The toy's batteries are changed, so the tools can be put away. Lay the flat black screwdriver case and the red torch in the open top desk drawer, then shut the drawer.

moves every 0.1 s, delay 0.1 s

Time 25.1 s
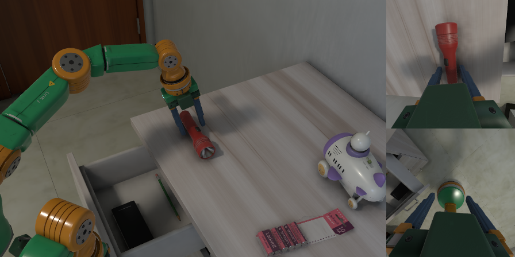C542 R462666322498600501470500404080e437621281 L500681448522597509409524466043e440619423

L499504499
L499502499
hold
hold
L498500499500500500460
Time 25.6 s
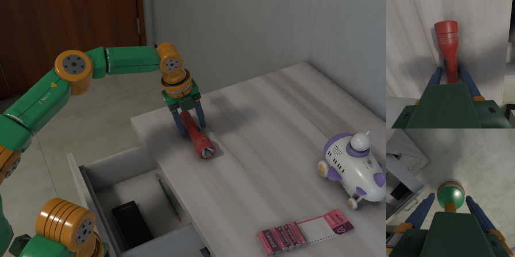C542 R462666322498600501470500404080e437621281 L501683448522597509409524466043e441619422

L498500499500500500460
L498499499501500500460
hold
hold
hold
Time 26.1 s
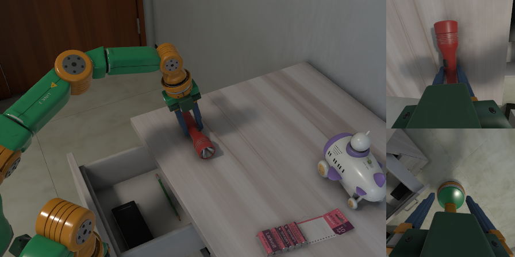C542 R462666322498600501470500404080e437621281 L501683448522597509409524466028e441619422

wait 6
L497496498
L497493498
L497488497
L495485497
L493482496
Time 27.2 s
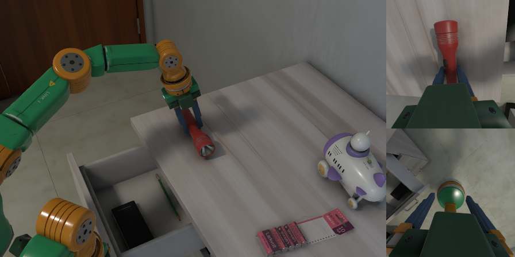C542 R462666322498600501470500404080e437621281 L500679448522597509409524467028e439618423

L491481495
L485481492499499500500
L479484489499498500500
L475488486500498500500e473494509
L473491484500498500500e473488505
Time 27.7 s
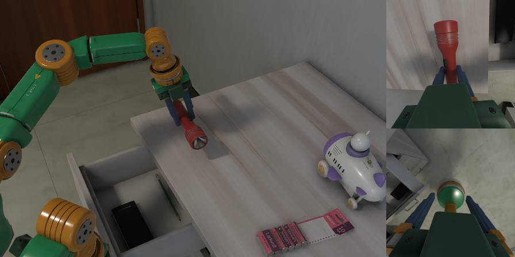C542 R462666322498600501470500404080e437621281 L493671444523597510410525465028e429614426

L472494484499498501500
L472497484499498501500
L473500484499497501500
L474502484
L474503485499498501500
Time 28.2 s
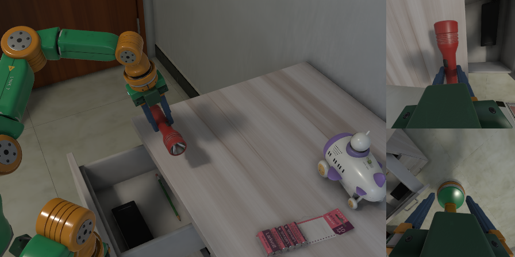C542 R462666322498600501470500404080e437621281 L480670436523597511411525461028e416608426

L474504485499498501500
L474505485499498501500
L475507485499498501500
L476510486
L478513487499498501500
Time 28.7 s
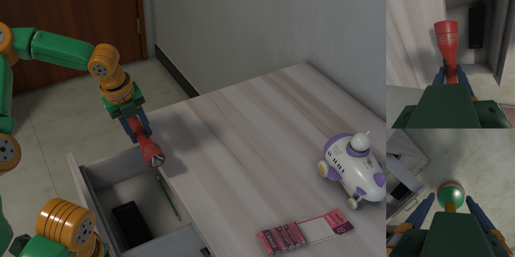C542 R462666322498600501470500404080e437621281 L469673430522597512413525458028e406605424

L482518489
L487522491
L491525493
L494526495
L496526497
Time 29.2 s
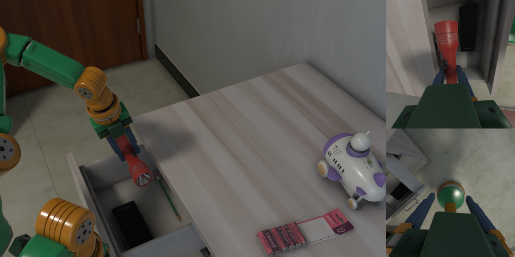C542 R462666322498600501470500404080e437621281 L462684426521597511413524457028e403604423

L497525499
L499525500
L500526500
L501526501
L502526501
